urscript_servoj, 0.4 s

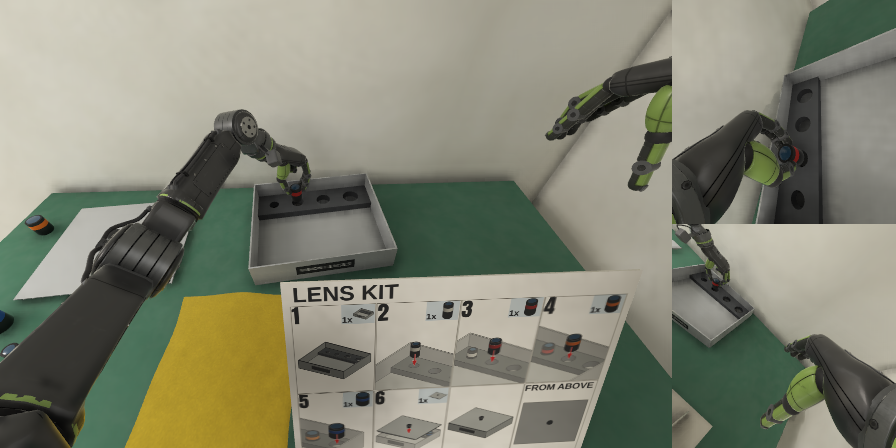R joints 92 77 -46 112 -85 96 -159, 396 -350 337, 1 1 -100, 97 25 1, 96, tips 15 -12 123, 21 106 124, 4 106 125, -13 107 122, -28 104 102. L joints 67 12 -40 51 61 -73 -30, 660 87 77, 0 0 -100, -62 79 0, 22, tips 15 -27 124, 24 -65 126, 6 -65 125, -10 -43 56, -22 -42 51. Torso joints 381. Base. Camera 103 -4 529, 68 -2 -73, -3 -100 0
servoj([1.5982, 1.3519, -0.8086, 1.9594, -1.4919, 1.6763, -2.7683]) # right
rq_move(0) # right
set_thumb([0.015, -0.012, 0.123]) # right
set_index([0.021, 0.106, 0.124]) # right
set_middle([0.004, 0.106, 0.125]) # right
set_ring([-0.013, 0.107, 0.122]) # right
set_little([-0.028, 0.104, 0.102]) # right
servoj([1.1681, 0.2119, -0.7040, 0.8936, 1.0660, -1.2715, -0.5256]) # left
rq_move(196) # left
set_thumb([0.015, -0.027, 0.124]) # left
set_index([0.024, -0.065, 0.126]) # left
set_middle([0.006, -0.065, 0.125]) # left
set_ring([-0.010, -0.043, 0.056]) # left
set_little([-0.022, -0.042, 0.051]) # left
set_torso([0.381])
set_base([0.000, 0.000, 0.0000])

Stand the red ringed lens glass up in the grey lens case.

servoj([1.1607, 0.2139, -0.7040, 0.8981, 1.0647, -1.2674, -0.5267]) # left
rq_move(235) # left
set_thumb([0.016, -0.048, 0.117]) # left
set_index([0.022, -0.054, 0.122]) # left
set_middle([0.006, -0.054, 0.121]) # left
set_little([-0.021, -0.042, 0.051]) # left
